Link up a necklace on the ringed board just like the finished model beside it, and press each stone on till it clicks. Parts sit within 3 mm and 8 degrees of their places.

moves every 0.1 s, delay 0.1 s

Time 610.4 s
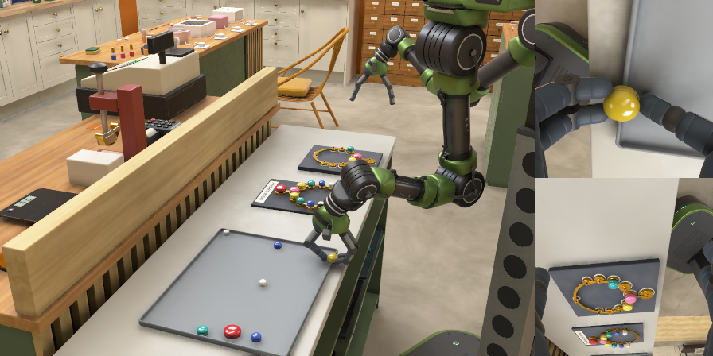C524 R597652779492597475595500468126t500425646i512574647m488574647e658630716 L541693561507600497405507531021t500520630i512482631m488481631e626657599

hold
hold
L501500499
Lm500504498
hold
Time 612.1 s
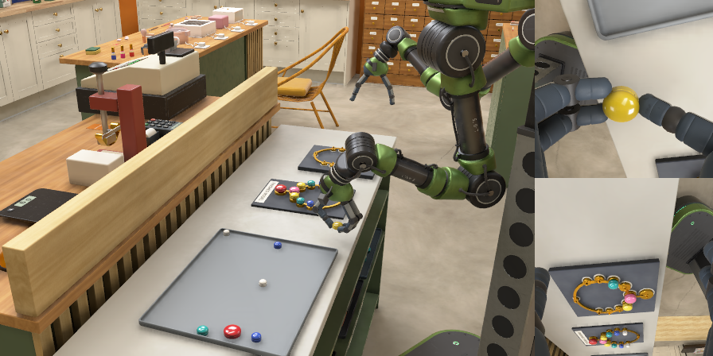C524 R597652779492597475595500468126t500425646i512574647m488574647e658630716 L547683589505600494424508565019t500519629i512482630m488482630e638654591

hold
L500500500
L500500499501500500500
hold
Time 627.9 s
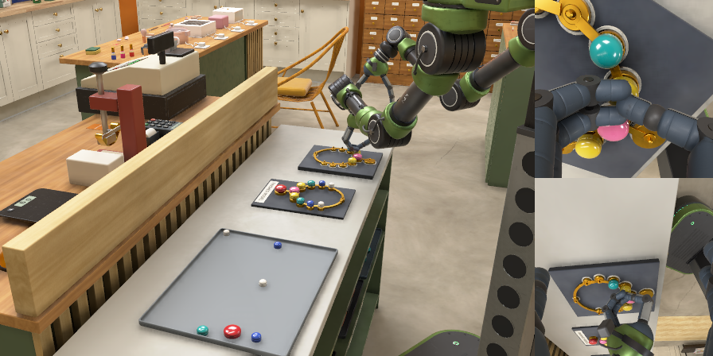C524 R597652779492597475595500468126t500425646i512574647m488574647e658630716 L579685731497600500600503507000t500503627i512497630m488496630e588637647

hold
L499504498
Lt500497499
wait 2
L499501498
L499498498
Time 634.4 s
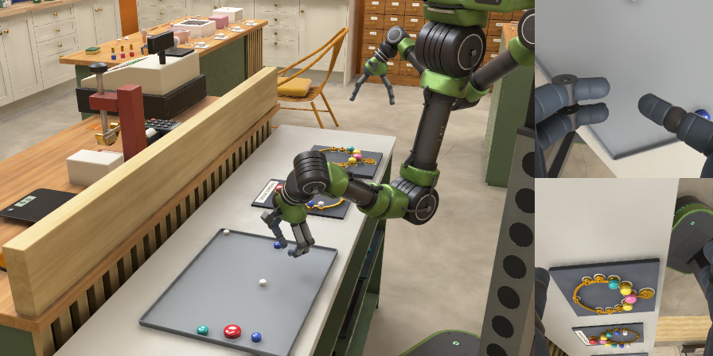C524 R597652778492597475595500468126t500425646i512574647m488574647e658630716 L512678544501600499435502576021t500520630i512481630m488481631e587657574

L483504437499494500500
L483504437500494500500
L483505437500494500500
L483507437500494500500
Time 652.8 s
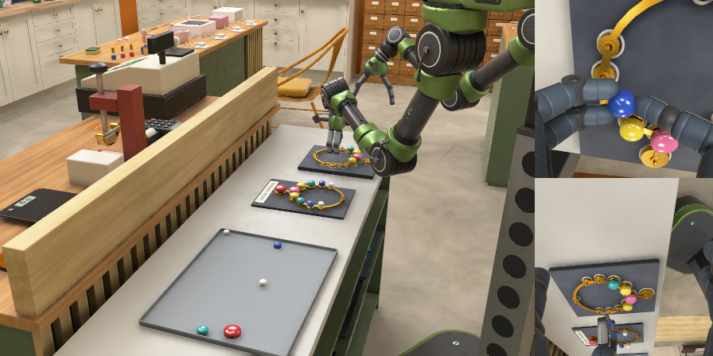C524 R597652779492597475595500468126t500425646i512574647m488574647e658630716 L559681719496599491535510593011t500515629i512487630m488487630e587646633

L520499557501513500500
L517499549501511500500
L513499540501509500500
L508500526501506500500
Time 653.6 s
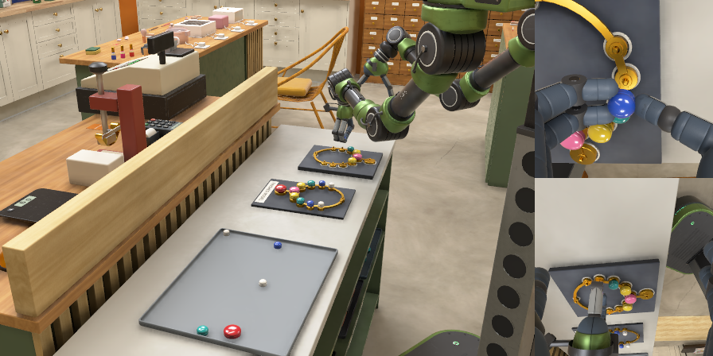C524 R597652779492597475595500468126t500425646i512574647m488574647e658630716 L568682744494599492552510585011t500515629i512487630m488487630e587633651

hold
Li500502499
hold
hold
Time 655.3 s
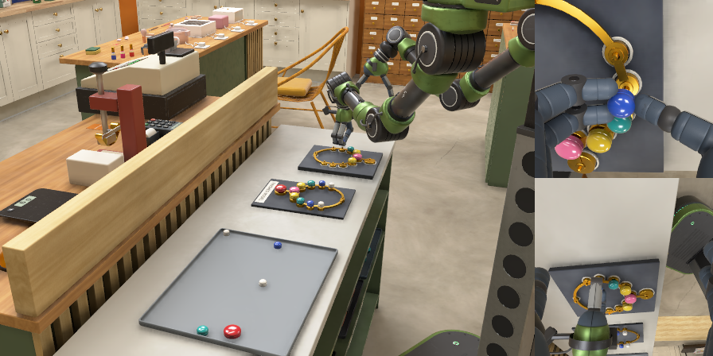C524 R597652779492597475595500468126t500425646i512574647m488574647e658630716 L567685744494600492552510585011t500515629i512487630m488486631e586633650

L501504499
hold
hold
hold
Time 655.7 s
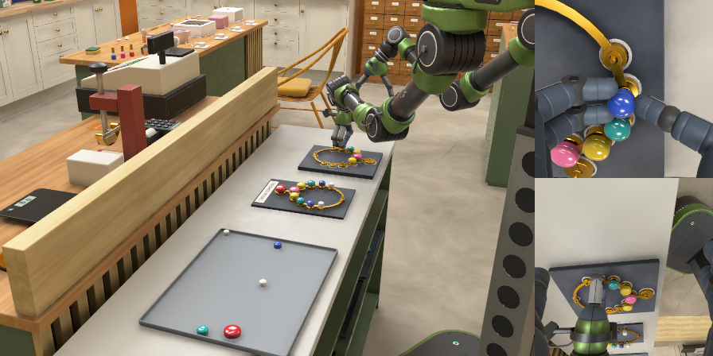C524 R597652779492597475595500468126t500425646i512574647m488574647e658630716 L567687744494600492552510585011t500515629i512487630m488486631e586633650

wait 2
L500500499
L500501499
L500502499
L500502499
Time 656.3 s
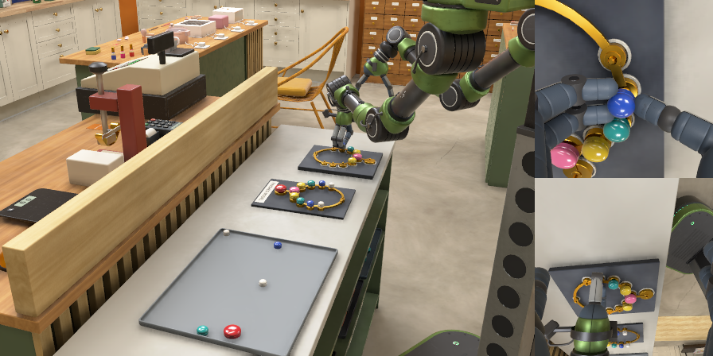C524 R597652779492597475595500468126t500425646i512574647m488574647e658630716 L567688744494600492552510585011t500515629i512487630m488486631e586633650

L499502499
L499501498
L499501498
L500501498
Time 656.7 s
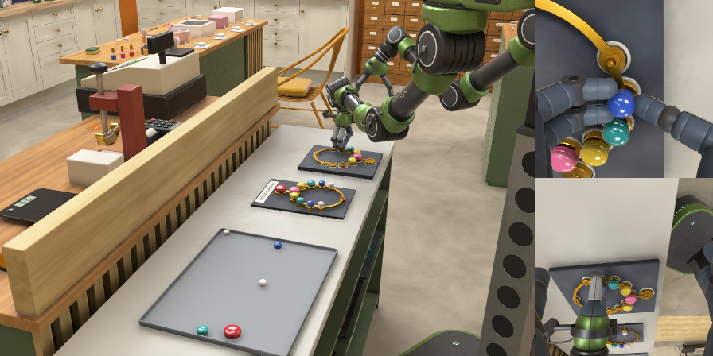C524 R597652779492597475595500468126t500425646i512574647m488574647e658630716 L567688744494600492552510585011t500515629i512487630m488487631e586633650

L500501498
L500501499
hold
L500501499
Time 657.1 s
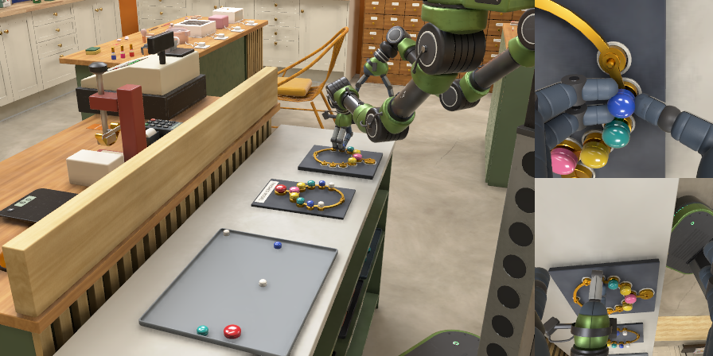C524 R597652779492597475595500468126t500425646i512574647m488574647e658630716 L567689744494600492552510585011t500515629i512487630m488486631e586633650

hold
L500501498
L500502498m500502499
Lt500497499m500503499
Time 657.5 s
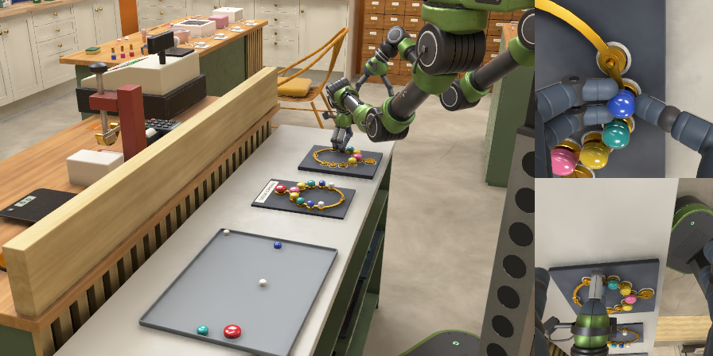C524 R597652779492597475595500468126t500425646i512574647m488574647e658630716 L567689744494600492552510585011t500515629i512487629m488487631e586633650

L500499499m500503498
hold
Li500502500
Lt500496498
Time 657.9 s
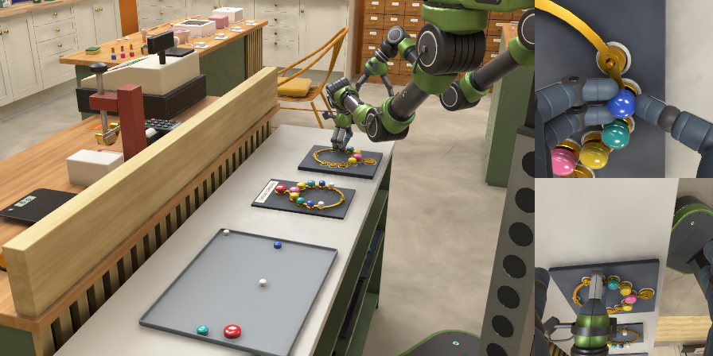C524 R597652779492597475595500468126t500425646i512574647m488574647e658630716 L567689744494600492552510585011t500515629i512487630m488487630e586633650

hold
hold
L501499498t500496498i500503499m500503499
hold
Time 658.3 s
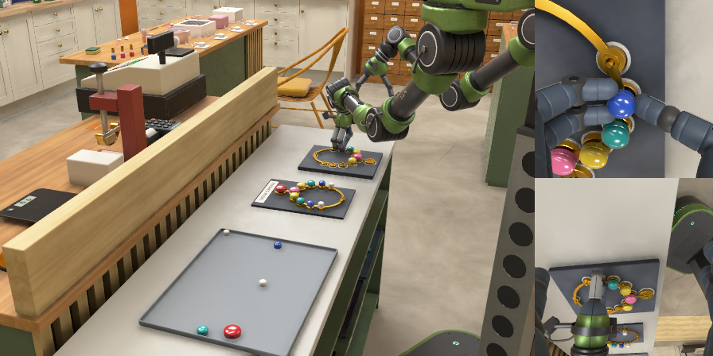C524 R597652779492597475595500468126t500425646i512574647m488574647e658630716 L567689744494600492552510585010t500515629i512487630m488487630e586633650

Lt500499500i500501500m500501500
Lt500501500i500499500m500499500
Lt500503500i500498500m500498500
Li500497500m500497500
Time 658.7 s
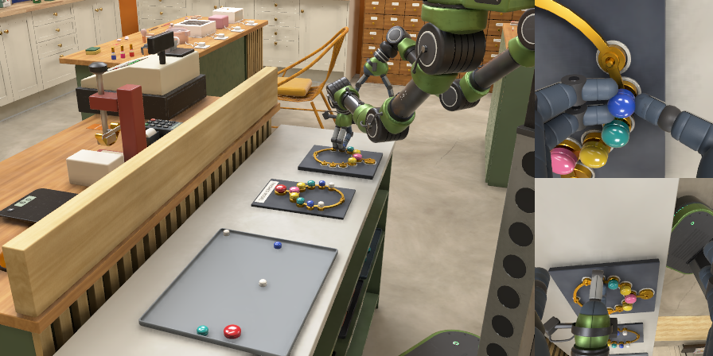C524 R597652779492597475595500468126t500425646i512574647m488574647e658630716 L567689744494600492552510585013t500516629i512486630m488486631e587633650

hold
hold
L500498499
L500496499
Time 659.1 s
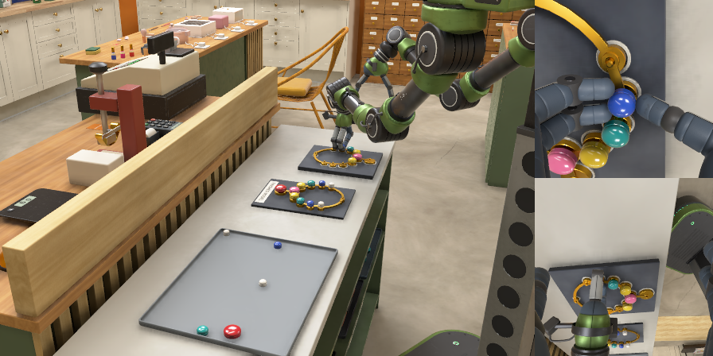C524 R597652779492597475595500468126t500425646i512574647m488574647e658630716 L567689744494600492552510585016t500518629i512484630m488484631e586633650

L500492499501501499500
L500490498502501499500i500499500
L500488498503500498500m500499500
L500489498504500497500i500499501
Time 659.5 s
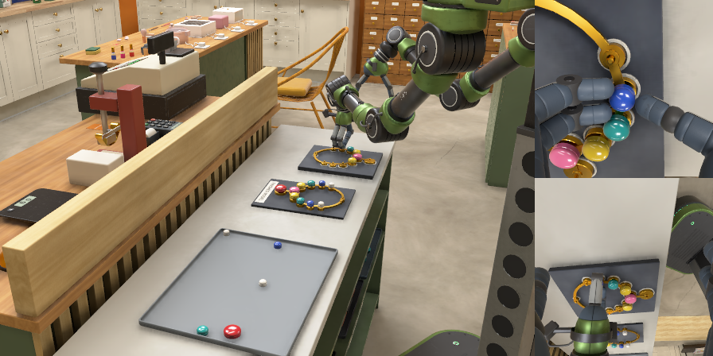C524 R597652779492597475595500468126t500425646i512574647m488574647e658630716 L567686744496600494552507585017t500518629i512484630m488483631e586634649

L500491498504500497500
L500495498503500498500
L500497498
hold
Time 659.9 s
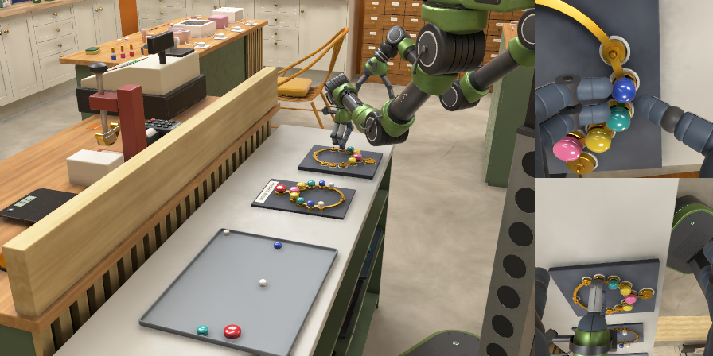C524 R597652779492597475595500468126t500425646i512574647m488574647e658630716 L567684744498600498552503585017t500518629i512483631m488483631e586635648

hold
Lt500496501i500504500m500504500
Li500505500m500505500
Lt500495500i500505500m500505500
Lt500495500i500505500m500505500
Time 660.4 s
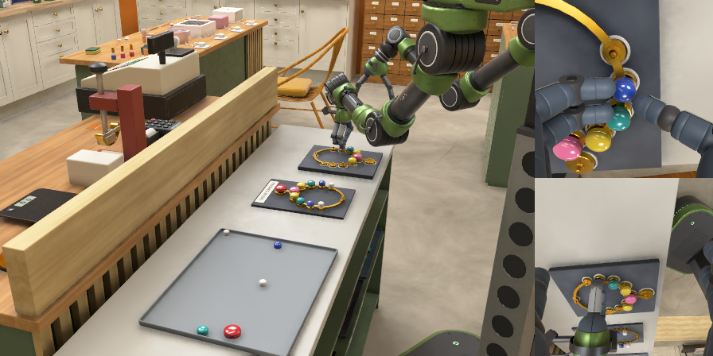C524 R597652779492597475595500468126t500425646i512574647m488574647e658630716 L567684744498600498552503585010t500514630i512487631m488487631e586635648

Lt500495500i500505500m500505500
Lt500495500i500505500m500505500
Lt500495500i500505500m500505500
Lt500495500i500505500m500505500
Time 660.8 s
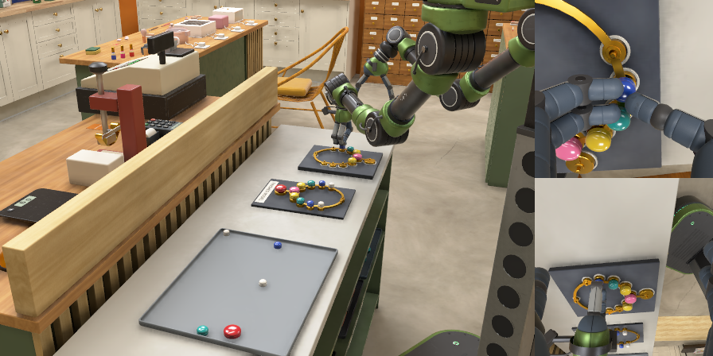C524 R597652779492597475595500468126t500425646i512574647m488574647e658630716 L567684744498600498552503585000t500508630i512492631m488492631e586635648

Lt500498499i500502499m500502499
Lt500495497i500504498m500504498
Lt500494496i500505497m500505497
Lt500493496i500505497m500505497
hold
Lt500496498i500503499m500503499
Lt500497498i500503499
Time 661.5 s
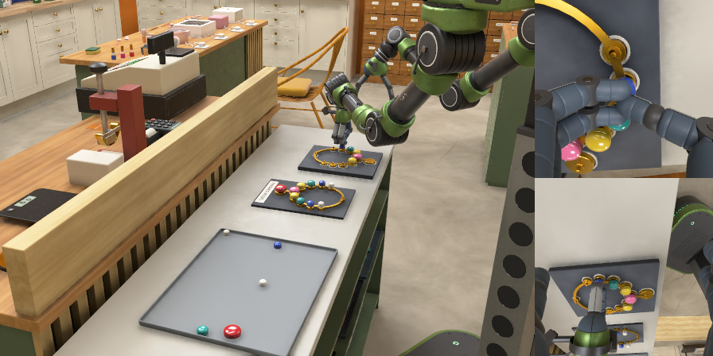C524 R597652779492597475595500468126t500425646i512574647m488574647e658630716 L567684744498600498552503585000t500504629i512496630m488496630e586635648

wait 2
Lt500497499
hold
L500500499
L500501500t500498499m500502499
Li500502499
L500501500
L500502499
L500502499
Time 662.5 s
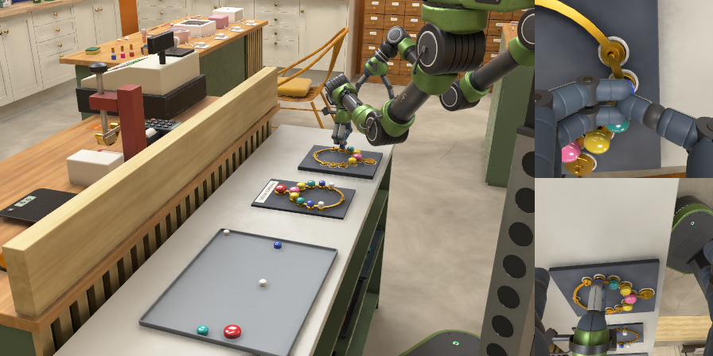C524 R597652779492597475595500468126t500425646i512574647m488574647e658630716 L567685744498600498552503585000t500504629i512496630m488496630e586635648

L500502499
L500503498t500498499i500503499
L500503498
L500503497
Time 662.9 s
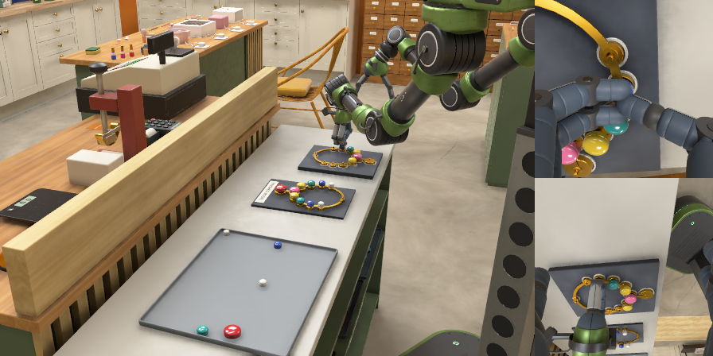C524 R597652779492597475595500468126t500425646i512574647m488574647e658630716 L567685744498600498552503585000t500503628i512496630m488496630e586635648

L500504497t500498499m500503499
hold
L500504497
L500505497i500503498
hold
Lt500498499
Lt500497499i500503498m500503498
hold
Li500504498m500504498
Lt500496499
hold
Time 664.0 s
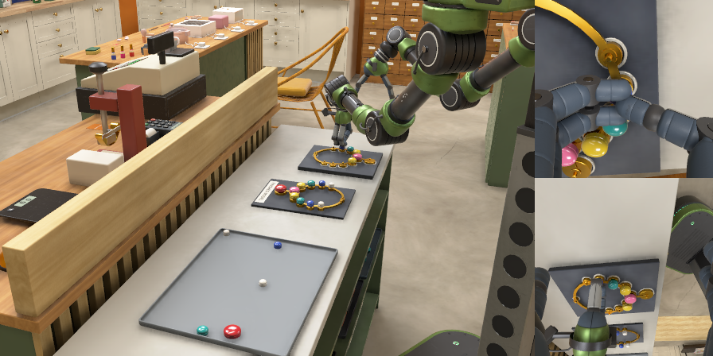C524 R597652779492597475595500468126t500425646i512574647m488574647e658630716 L567685744498600498552503585000t500503627i512496630m488496630e586635648

Lt500497499
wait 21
L499501497
L499498497
L499494497
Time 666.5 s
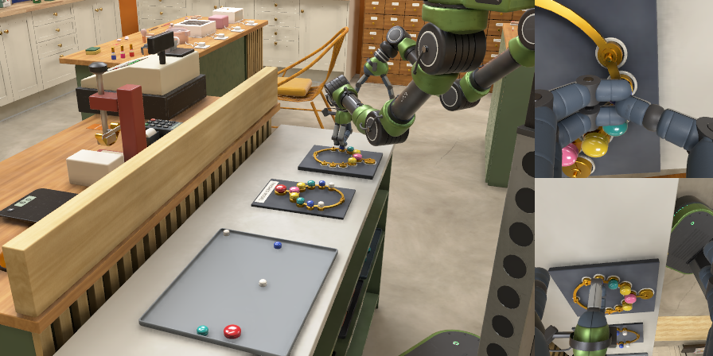C524 R597652779492597475595500468126t500425646i512574647m488574647e658630716 L567685744498600498552503585000t500503627i512497630m488497630e586635648

L500489497t500497499i500503499
L500486498t500502500i500498500m500498500
L500485498t500512501i500489500m500489500
L500488499t500516501i500483500m500483500
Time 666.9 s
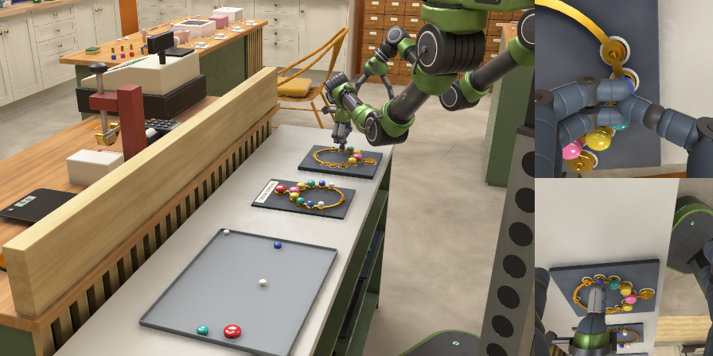C524 R597652779492597475595500468126t500425646i512574647m488574647e658630716 L567682744498600498552503585000t500504628i512496630m488496630e586635648

L500492499t500516502i500485501m500485501
L500495499t500510501i500490501m500490501
hold
hold
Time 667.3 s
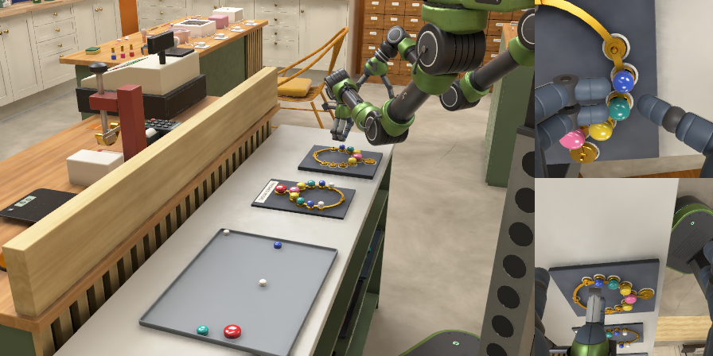C524 R597652779492597475595500468126t500425646i512574647m488574647e658630716 L567680744498600498552503585023t500521630i512480631m488480631e586635648

hold
hold
L500500496t500499500i500501500m500501500
L498500493500499500500
L495499485500497500500
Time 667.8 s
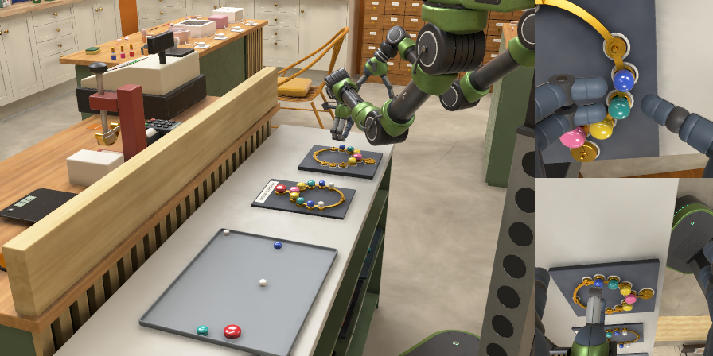C524 R597652779492597475595500468126t500425646i512574647m488574647e658630716 L567680743498600498552503585024t500521630i512480631m488480631e586635648

L490497475500494500500
L485497462501491500500
L480496452500489500500
L476496444500487500500
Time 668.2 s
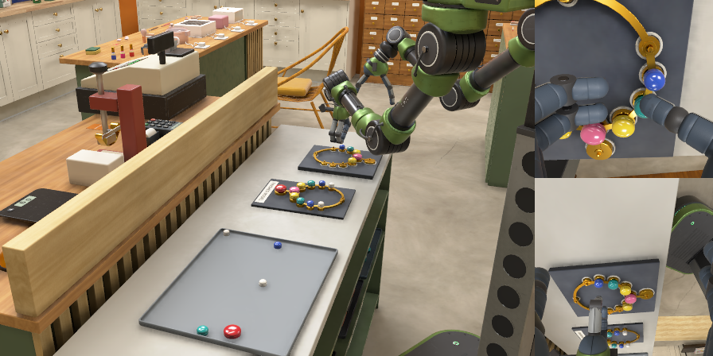C524 R597652779492597475595500468126t500425646i512574647m488574647e658630716 L562679732498600498544502590023t500521630i512480631m488480631e586642638

L475496440500486500500
L475497437500485500500
L476497435499485500500
L475498434499485500500
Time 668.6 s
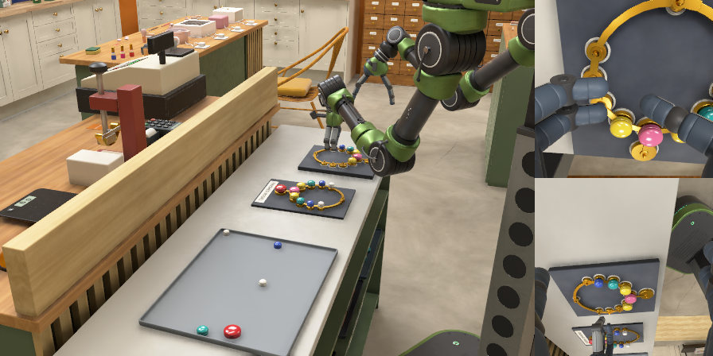C524 R597652779492597475595500468126t500425646i512574647m488574647e658630716 L553677709499600498526502597023t500521630i512480631m488480631e587651623

L475499434499485500500
L475500435499486500500
L475499437499485500500
L475499437499485500500
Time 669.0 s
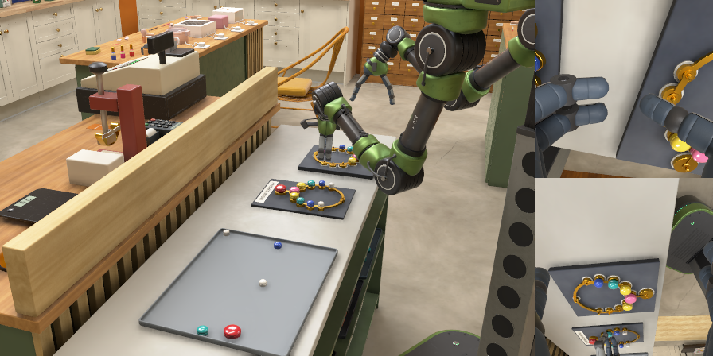C524 R597652779492597475595500468126t500425646i512574647m488574647e658630716 L545677689499600498511502599023t500521630i512480631m488480631e590656608

L474499437499485500500
L474499436499485500500
L475499436499486500500
L476500436499486500500
